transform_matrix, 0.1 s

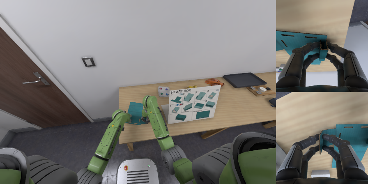R 432 -99 46, 0 0 -100, 22 98 0, 2, tips 18 -11 146, 18 8 145, -18 7 146, -18 -10 146. L 466 74 26, 42 -6 -91, 15 99 0, 13, tips 18 17 145, 18 -12 146, -18 -14 146, -18 15 146. Base. Head -3 49. Camera 110 -5 774, 65 -4 -76, -6 -100 0
right matrix: -0.976 0.218 -0.001 0.432 0.218 0.976 0.002 -0.099 0.002 0.001 -1.000 0.046; gripper: 0.002; thumb: 0.018 -0.011 0.146; index: 0.018 0.008 0.145; middle: -0.018 0.007 0.146; ring: -0.018 -0.010 0.146
left matrix: -0.897 0.147 0.416 0.466 0.133 0.989 -0.063 0.074 -0.421 -0.001 -0.907 0.026; gripper: 0.013; thumb: 0.018 0.017 0.145; index: 0.018 -0.012 0.146; middle: -0.018 -0.014 0.146; ring: -0.018 0.015 0.146
base: 0.000 0.000 0.000
head: -0.059 0.859

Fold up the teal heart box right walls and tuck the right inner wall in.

right matrix: -0.976 0.217 -0.002 0.432 0.217 0.976 0.004 -0.099 0.003 0.003 -1.000 0.046; gripper: 0.013; thumb: 0.018 -0.014 0.147; index: 0.018 0.014 0.147; middle: -0.018 0.014 0.147; ring: -0.018 -0.015 0.147
left matrix: -0.897 0.148 0.417 0.466 0.135 0.989 -0.061 0.074 -0.421 0.001 -0.907 0.026; gripper: 0.000; thumb: 0.018 0.008 0.142; index: 0.018 0.003 0.139; middle: -0.018 0.004 0.138; ring: -0.018 -0.008 0.135
